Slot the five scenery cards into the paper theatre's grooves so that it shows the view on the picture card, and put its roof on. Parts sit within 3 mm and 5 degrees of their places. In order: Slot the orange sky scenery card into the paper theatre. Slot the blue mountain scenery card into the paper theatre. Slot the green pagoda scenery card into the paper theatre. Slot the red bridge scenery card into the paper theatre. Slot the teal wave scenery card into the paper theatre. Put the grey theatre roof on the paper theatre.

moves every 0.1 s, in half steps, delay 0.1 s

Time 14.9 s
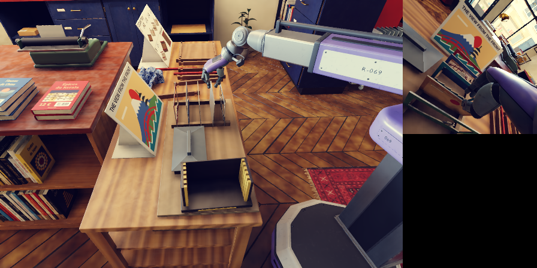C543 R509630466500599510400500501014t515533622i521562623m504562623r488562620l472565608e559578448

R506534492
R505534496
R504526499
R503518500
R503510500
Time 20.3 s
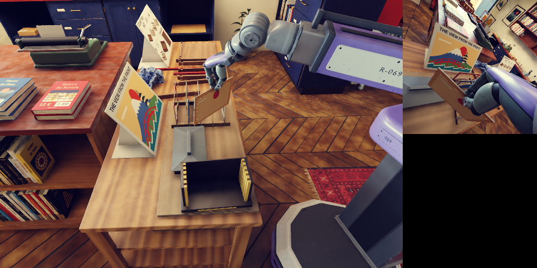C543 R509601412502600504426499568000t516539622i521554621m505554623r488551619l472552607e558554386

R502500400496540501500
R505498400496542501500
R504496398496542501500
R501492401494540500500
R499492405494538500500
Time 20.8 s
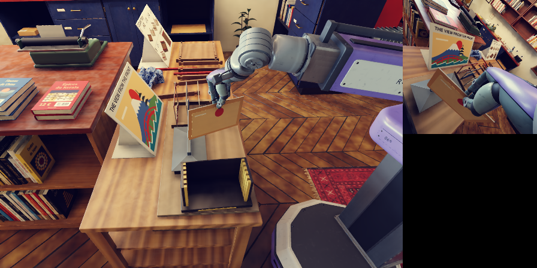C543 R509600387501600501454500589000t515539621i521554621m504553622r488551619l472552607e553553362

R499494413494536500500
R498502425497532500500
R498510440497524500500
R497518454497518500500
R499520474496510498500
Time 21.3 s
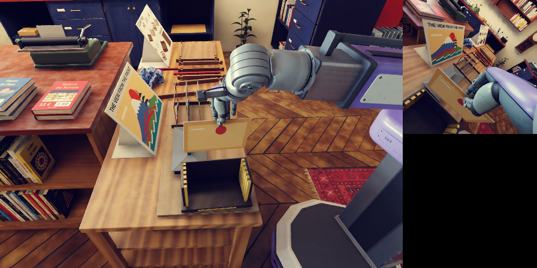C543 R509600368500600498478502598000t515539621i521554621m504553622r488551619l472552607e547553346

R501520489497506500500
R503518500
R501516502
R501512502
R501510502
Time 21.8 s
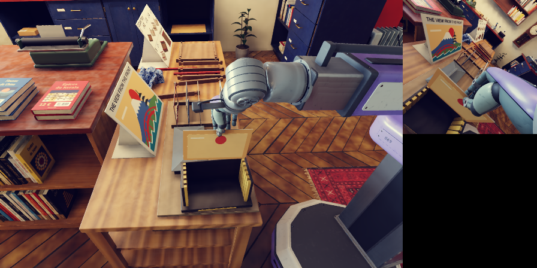C543 R509605365500600497482503598000t515539621i521554621m504553622r488551619l472552607e546556345

R501508502
R501506502
R500504500
hold
hold
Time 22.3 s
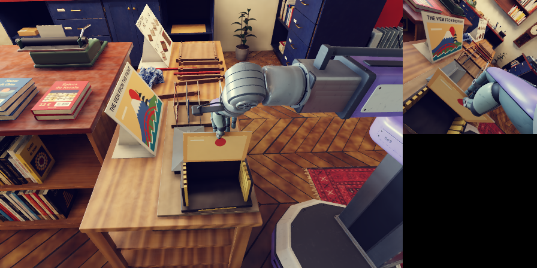C543 R509606365500600497482503598000t515539621i521554621m504553622r488551619l472552607e546557345

hold
R503500503t501505499m500499500l501499500
hold
hold
R501500504
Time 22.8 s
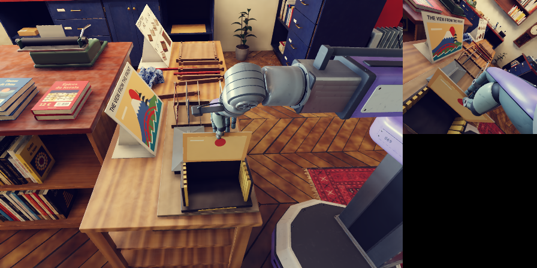C543 R509606365500600497482503598000t516539622i521554621m504553623r488551619l473551606e546557345

hold
hold
hold
R501502504498498501500
R500504506
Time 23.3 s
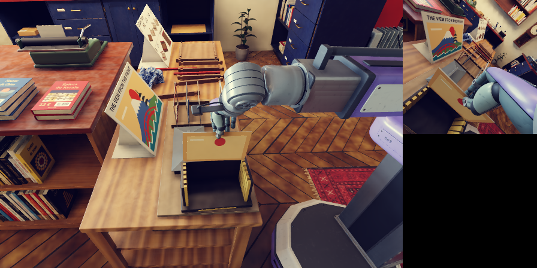C543 R509606365500600497482503598000t516539622i521554621m504553623r488551619l473551606e546557345

R500506506
R500510503
R501514502
R503516503
R507514502
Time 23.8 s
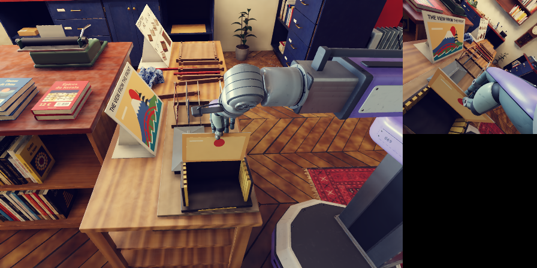C543 R508608366500600496481503598000t516539622i521554621m504553623r488551619l473551606e546559346

R511512504
R513510502
R510510502
R503512500499500498500
R496516501499500496500
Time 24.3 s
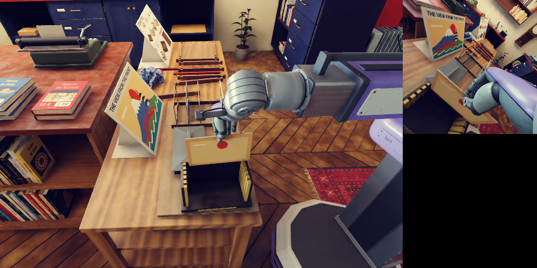C543 R510611366500600496481503598000t516539622i521554621m504553623r488551619l473551606e547561346

R493516501499500493500
R494514500
R500510500500500497500t499504499
hold
hold
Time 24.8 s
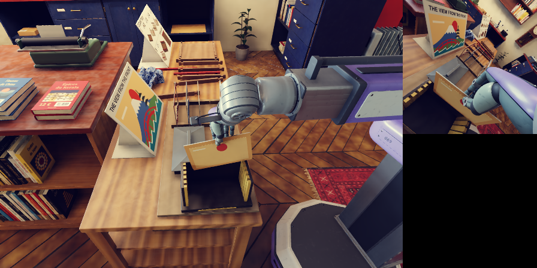C543 R509614366503600496482504598000t516539622i521554621m504553623r488551619l473551606e544563346

R501500502
hold
R501496502
R503488503
R504472502
R504456502
R503450500
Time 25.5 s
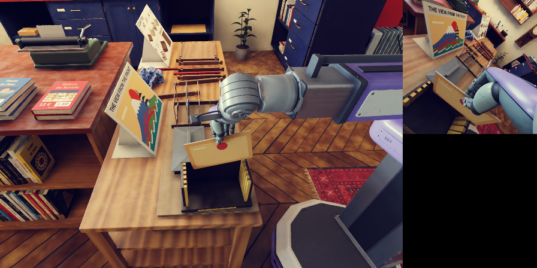C543 R509610366503600496481504598000t516539622i521554621m504553623r488551619l473551606e545559346

R501456502500500503500
R501472502499500508500
R501488502498500515500
R504496502496498520500
R504500502495498525500
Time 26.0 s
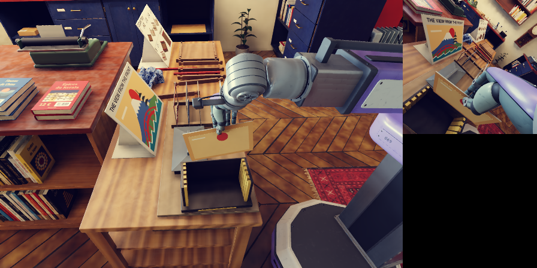C543 R509603366497600495481504598000t515539622i521554621m504553623r488551619l473551606e549554347

R505500503495498528500
R504500502495500525500
R504502502497500518500
R501508502498500513500
R501514502499500508500
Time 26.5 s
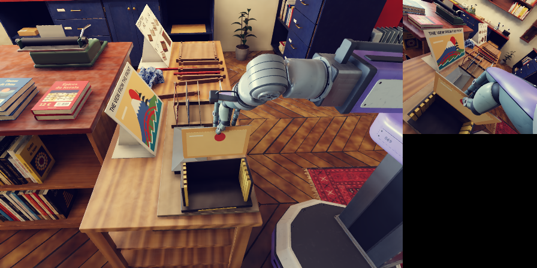C543 R509603366479597492479504598000t515539622i521554621m504553623r488551619l473551606e557556348

R503514503
R503512503
R501508502
hold
hold
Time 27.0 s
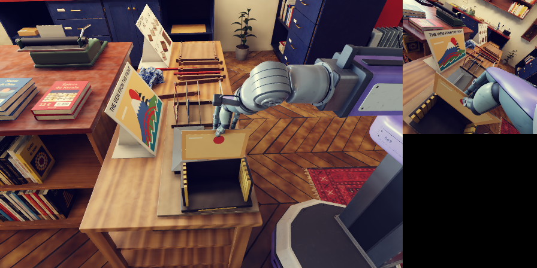C543 R508606366476597492479503598000t515539622i521554621m504553623r488551619l473551606e558559348

hold
hold
R503502500498500501500
R504504499
R504510499497502500500
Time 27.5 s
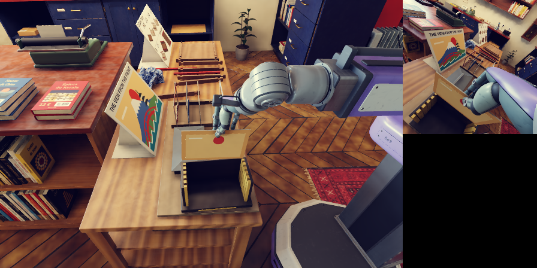C543 R508606366476597491479504598000t515539622i521554621m504553623r488551619l473551606e558559348

R503516500
R504520502498500501500
R507518502
R511516501500500503500
R513512502500500503500
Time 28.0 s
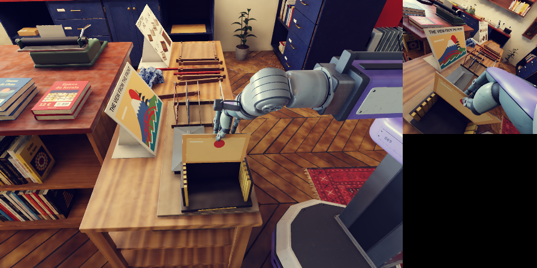C543 R509609366475596490480505598000t515539622i521554621m504553623r488551619l473551606e560562348

R513508502
R510506502
hold
hold
hold
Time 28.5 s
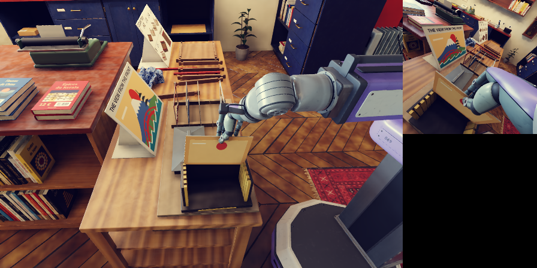C543 R511611366474596490480504598000t515539622i521554621m504553623r488551619l473551606e562563349

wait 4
R500502500
hold
hold
hold
R504500505
R505500506
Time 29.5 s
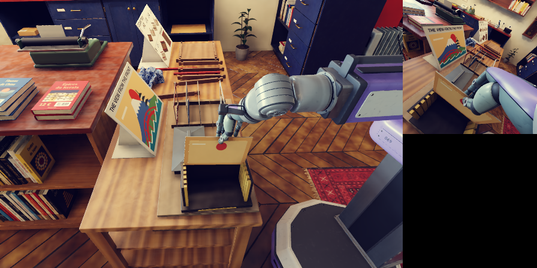C543 R511611366474596490480504598000t515539622i521554621m504553623r488551619l473551606e561563349

R504500505499500498500
hold
R497504500499500496500
R494508500502500493500
R493512501501500492500
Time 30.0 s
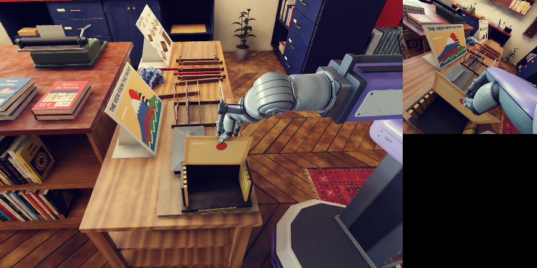C543 R511612366477597490480505598000t515539622i521554621m504553623r488551619l473551606e560563349

R493512501501500492500
R496512501
R497510503500500494500
hold
hold
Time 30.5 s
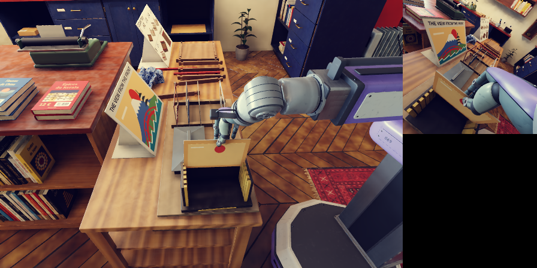C543 R509614366482598491480506598000t515539622i521554621m504553623r488551619l473551606e556564348

R501500502t499505498
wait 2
R497512500502500496500
R494526500505500493500
R492538499508500493500
R496546498509500495500
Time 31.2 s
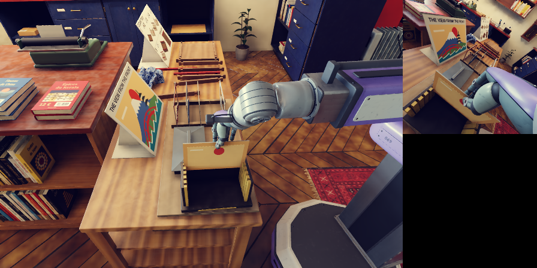C543 R508619366485599493480504598000t515539622i521554621m504553623r488551619l473551606e553568347

R499552498509500498500
R500554500510500499500
R500550500511500501500
R500546500510502502500t499504499
R502540499508500501500t500501500i500499500m500499500
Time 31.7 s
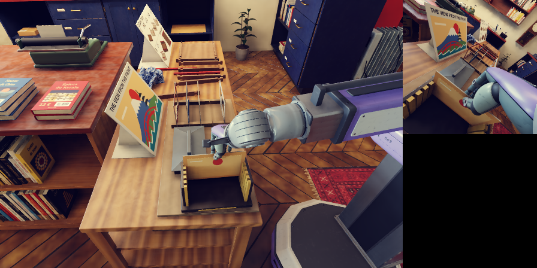C543 R507631366486599502481495598000t515539622i521554621m504553623r488551619l473551606e552579343

R503532500507500502500t500499500i500501500m500501500r500501500
R503522500506500500500l500501500
R501512502t500499500i500501500m500502500r500502500l500502500
R501506502t500499500i500501500
Rt500498500i500502501m500502500r500502500l500502501
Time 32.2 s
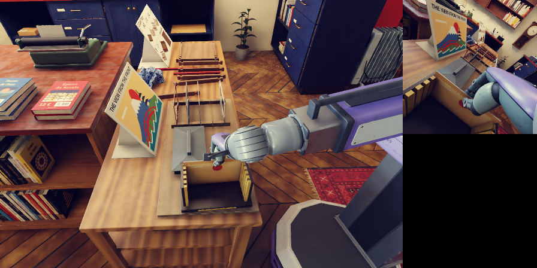C543 R507635365486599506481492598003t515537622i521556621m504555623r488553619l473552607e552584342

hold
Ri499500500m500502500
Ri500499500l500501500
R501496502
R502486499m500502501
R502468499t500498500i500502501m500504501r500504500l500503501
R503450497t500497500i500505501m500505500r500508500l500507501
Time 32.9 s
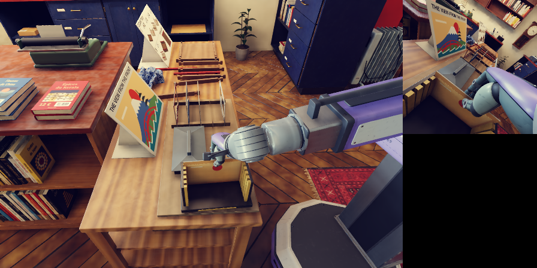C543 R508634365486599506481492598006t515536622i521556621m504557623r488554619l473554607e552582342

R503442503500498500500i500505501l499509501
R501446513500494500500l500507500
R495460534502486499500l500504500
R488476556503478497500i500501500l500502500
R481490578503470495500l500501500
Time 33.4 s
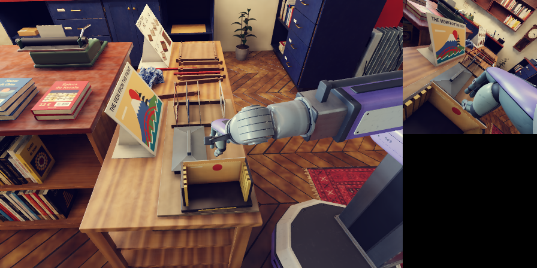C543 R507622369486599505475491596013t515533622i521561623m504561623r488562619l472564608e553573347

R476494598503466495500
R476498606505462493500
R477500608505460493500
R477502605506458495500
R475502605505458496500
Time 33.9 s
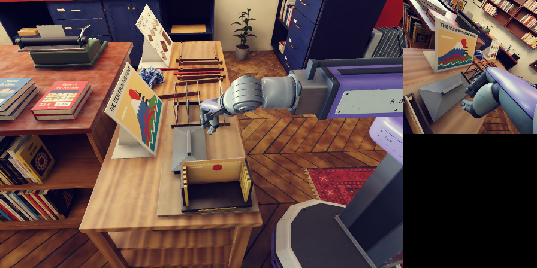C543 R501621391491600505447491584014t515533622i521562623m504562623r488562619l472564608e552572370

R475502605505460496500
R476502606503460495500
R474502607505460493500
R471504610505458493500
R467502608505460496500
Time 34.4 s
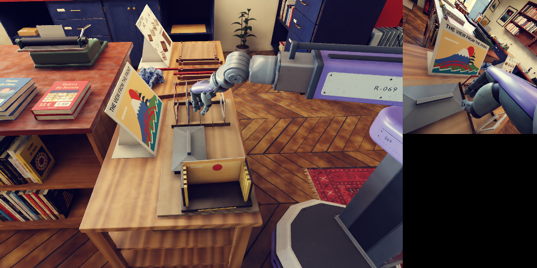C543 R494621416495600505421493561014t515533622i521562623m504562623r488562619l472564608e548571396

R469500607505460496500
R470500609503460495500
R473500609505460493500
R474502607505460493500
R473504603503460495500
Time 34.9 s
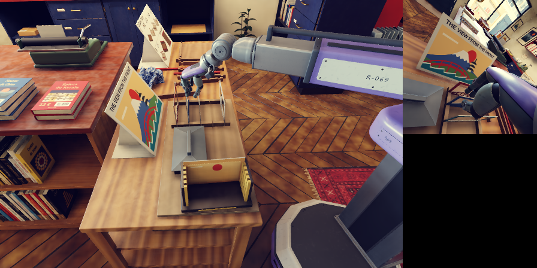C543 R486621442499600508405496531014t515533622i521562623m504562623r488562619l472564608e540570425

R477508595503462495500
R480514584505466496500
R487520564503474497500
R494530542502484499500
R498530523502492499500
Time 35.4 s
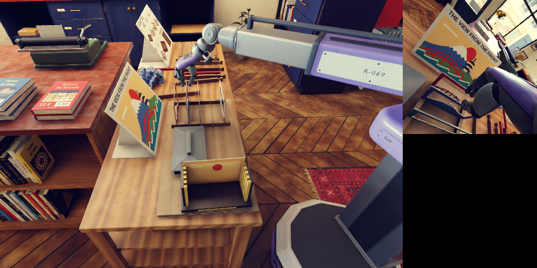C543 R481624462500600510400500504014t515533622i521562623m504562623r488562619l472564608e533573447

R504526510
R503516503
R503510500
hold
R503502500
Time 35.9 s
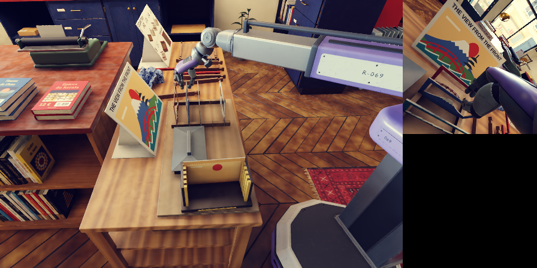C543 R481629464501599510400501502014t515533622i521562623m504562623r488562619l472564608e532576448

hold
hold
R502500499
hold
R502500496
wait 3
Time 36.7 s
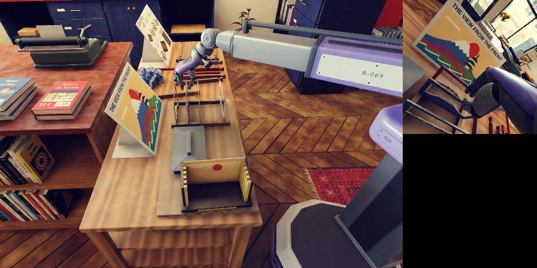C543 R480629463501599511400500502014t515533622i521562623m504562623r488562619l472564608e532576448

R503504500
R506512500
R506522500
R504530499
R503534497
R503532497
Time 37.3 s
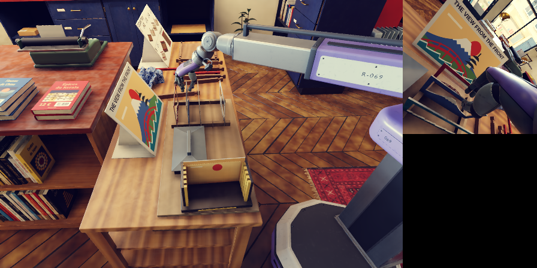C543 R481634463501599510400500502014t515533622i521562623m504562623r488562619l472564608e533581448

R503520500
R503512500
hold
hold
Rt500503499i500498499m500499500r500499500l500498500
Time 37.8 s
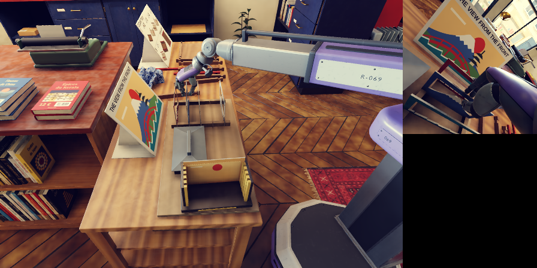C543 R481638463501599511400500502014t515533622i521562623m504562623r488562619l472564608e533584448

R503500500t500506500i500495499m500496500r500496500l500495500
Ri500498499m500496500l500495500
Rt500505500m500495500r500496500l500494500
Rt500505500i500499500m500495500r500496500l500494499
Rt500505500i500496499m500495500r500496500l500495499
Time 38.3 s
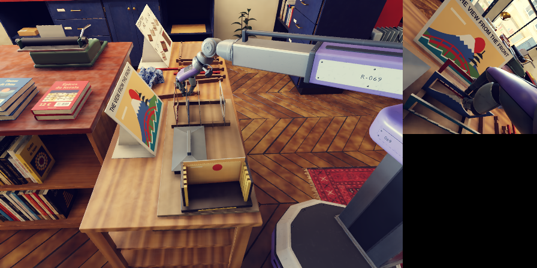C543 R481638463501599511400500502004t515539622i521559622m504556623r488557619l472558608e533584448

Rt500500499m500499500r500495500
Rt500500499i500496499m500501500r500501500
Ri500497499
Ri500497499l500501500
Rt501505498i500501500m500498499r500499500l500498500
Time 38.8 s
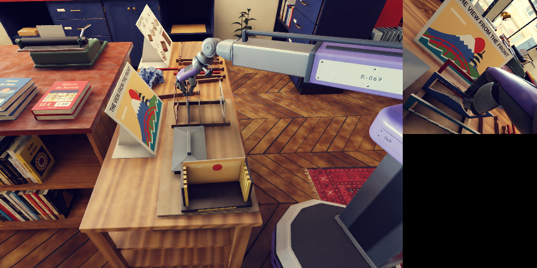C543 R481638463501599511400500502001t515538622i521554621m504556623r488557620l472554607e533584448

Rt501510496i500498499m500496498
Rt501513495i500496499m500495498r500498499
Ri500495499r500497499
R503496500t501509497m500496499
R503492500t501508497i499497499r500498499
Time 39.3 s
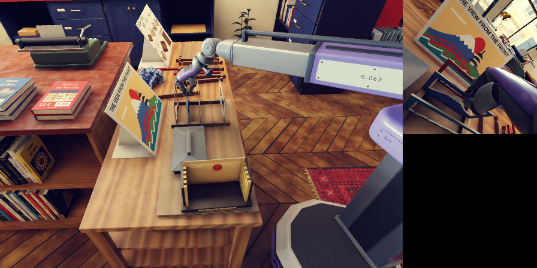C543 R481638463501599511400500502000t515541621i521554621m504555623r488556620l472552607e533584448

R503482500t501507497m500497499
R501470502
R500452503t501507498i500498500m500498499r500499500
R500436503
R503422503t501506498
